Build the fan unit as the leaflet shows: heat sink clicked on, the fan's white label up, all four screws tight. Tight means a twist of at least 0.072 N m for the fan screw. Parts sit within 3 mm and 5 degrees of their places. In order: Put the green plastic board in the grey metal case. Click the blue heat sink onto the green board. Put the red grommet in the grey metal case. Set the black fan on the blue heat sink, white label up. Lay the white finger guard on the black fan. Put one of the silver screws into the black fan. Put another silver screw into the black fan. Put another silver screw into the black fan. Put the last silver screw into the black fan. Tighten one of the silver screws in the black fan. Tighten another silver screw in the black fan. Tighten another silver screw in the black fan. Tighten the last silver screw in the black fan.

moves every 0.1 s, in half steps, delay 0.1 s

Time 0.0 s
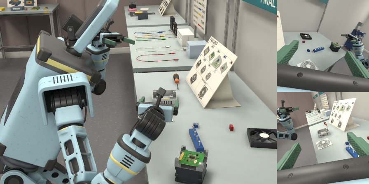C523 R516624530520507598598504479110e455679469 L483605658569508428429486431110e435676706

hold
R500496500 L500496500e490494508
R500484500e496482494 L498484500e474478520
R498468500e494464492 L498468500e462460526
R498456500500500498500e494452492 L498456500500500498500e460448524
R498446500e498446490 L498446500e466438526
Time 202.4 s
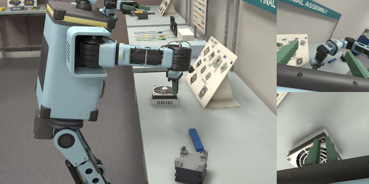C523 R544669649500600500464500407014e537599574 L505572704574508433435486426110e427633755

R500500500500500500486
hold
hold
hold
R500500500500508500500
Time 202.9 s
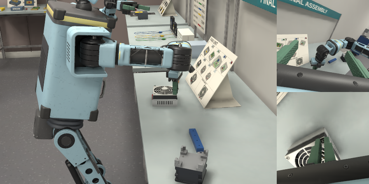C523 R544669649500600500466500406008e537599574 L505572704574508433435486426110e427633755

R500500500500548500500
R500500500500588500500e500500500
R500500500500608500500
R500500500500604500500
R500500500500566500500
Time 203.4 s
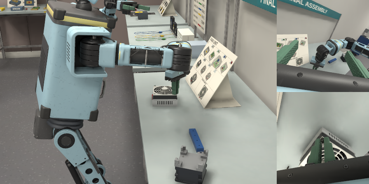C523 R544669649500600500422500437007e537599574 L505572704574508433435486426110e427633755

hold
R500500500500504500500
hold
hold
R500500500500500500510
R500500500500500500507
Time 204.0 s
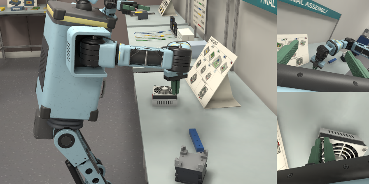C523 R544669649501600500407501463007e537600574 L505572704574508433435486426110e427633755

hold
hold
hold
hold
R500490500500474500500
R500482500500446500500
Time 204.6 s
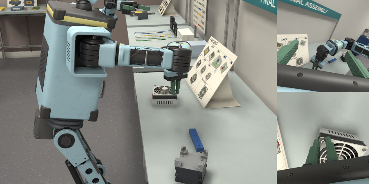C523 R544669649500600500408500461014e537600574 L505572704574508433435486426110e427633755

R500480500500422500500
R498486500498404500504
R498490502498396500500
R496492506500394500500e502486506
R491496509500394500500e501486510
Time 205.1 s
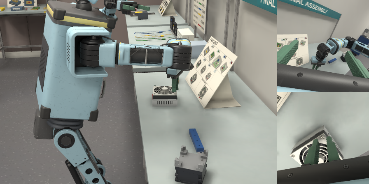C523 R543665650501600499466500406018e537597574 L505572704574508433435486426110e427633755

R487496515500394500500
R482496521500394500500
R480498525500394500500
R476500526500394502500
R474498530500394502500
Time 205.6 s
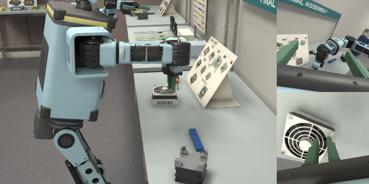C523 R539664655501600500560499420018e537595578 L505572704574508433435486426110e427633755

R474498532500394500500
R471500534500394500500
R469500534500394500500
R469500536500394500500
R469500536500394500500e489492537
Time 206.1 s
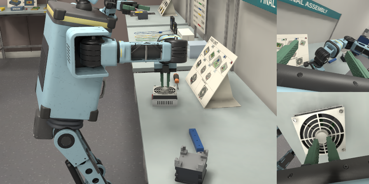C523 R531664663501600500600499507018e535595587 L505572704574508433435486426110e427633755

R469502534500394502500
R472502532500394502500
R474504530500394500500
R476502528500394500500
R480502525500394500500
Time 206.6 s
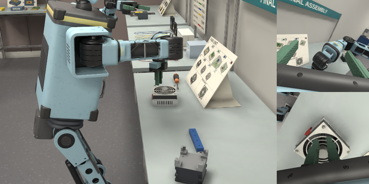C523 R523664672501600500548500587018e532594597 L505572704574508433435486426110e427633755

R482502521500394502500
R487504515500394502500
R491504509500394500500
R496506506500396500500
R498508504500396500500
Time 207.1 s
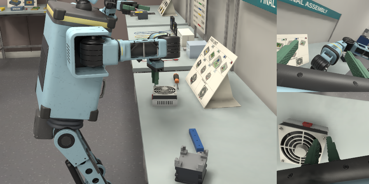C523 R520665677501600500454501589018e530595602 L505572704574508433435486426110e427633755

R498510502500398500500
R500508500500418500500
R500506500500440500500
R500504500500468500500
hold
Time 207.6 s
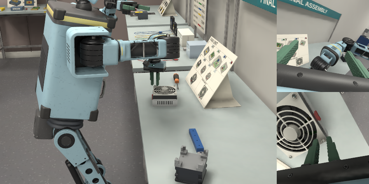C523 R520667677501600500406501534018e529595602 L505572704574508433435486426110e427633755

hold
R500506502500492500500
R500510502500484502482
R498508500500488502500
R500502500
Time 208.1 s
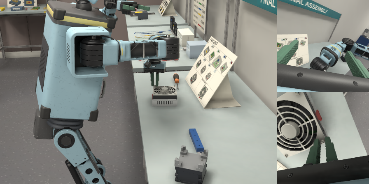C523 R519669677500600500403500525008e529596603 L505572704574508433435486426110e427633755

hold
R500500500500508500500
R500500500500546500500
R500500500500588500500
R500500500500608500500
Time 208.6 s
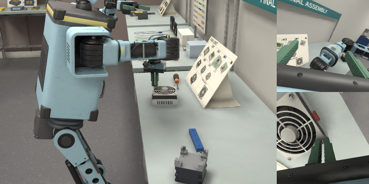C523 R519669677500600500411500546008e529597603 L505572704574508433435486426110e427633755

R500500500500612498500
R500500500500612498500e500496500
R500500500500612500500
R500500500500610500500
R500500500500610500500
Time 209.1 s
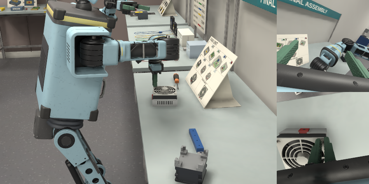C523 R519669677501600500495500600008e529597603 L505572704574508433435486426110e427633755

R500500500500612500500
R500500500500612500500
R500500498500612500500
R500500498500612500500
R500500498500612500500
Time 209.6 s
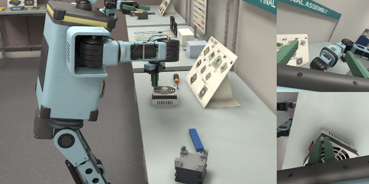C523 R519669677500600500584500554008e529598602 L505572705574508433435486426110e427633755

R500500498500614500500
R500500498500614500500
R500500500500612500500
R500500500498612500500
R500500500498612500500
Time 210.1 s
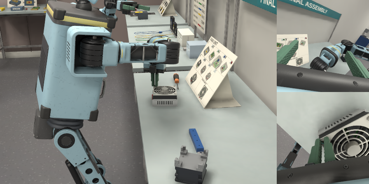C523 R519669677500600500589500454008e529600602 L505572704574508433435486426110e427633755

R500500500500612500500
R500500500500612500500
R500500500500612500500e500502500
R500500500500612500500
R500500500500612500500
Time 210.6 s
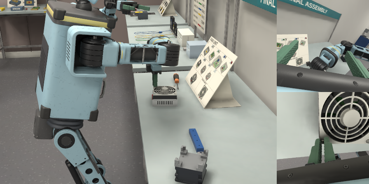C523 R520669677500600500505500400008e529602601 L505572704574508433435486426110e427633755

R500500500500612500500
R500500500500612500500
R500500500500604500500
R500500500500566500500
hold
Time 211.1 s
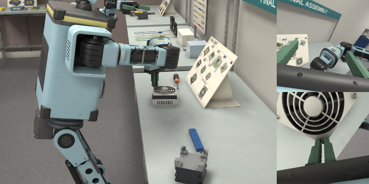C523 R519669677500600500420501441008e529605601 L505572704574508433435486426110e427633755

hold
R500500500500500500500
hold
R500500500500500500510
R500500500500500500506
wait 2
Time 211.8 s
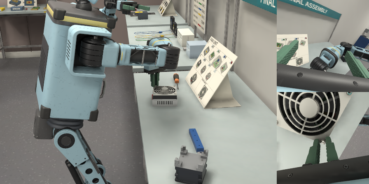C523 R519669677500600500417501444014e529605601 L505572704574508433435486426110e427633755

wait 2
R500500500500454500500
R500500500500406500500
R500500500500388500500
R500500500500388500500
R500500500500388500500
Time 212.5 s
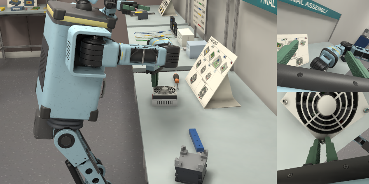C523 R519669677500600500458500409014e529604601 L505572704574508433435486426110e427633755

R500500500500388500500
R500500500500388500500
R500500502500390500500
R500500502500388500500
R498500500500388500500
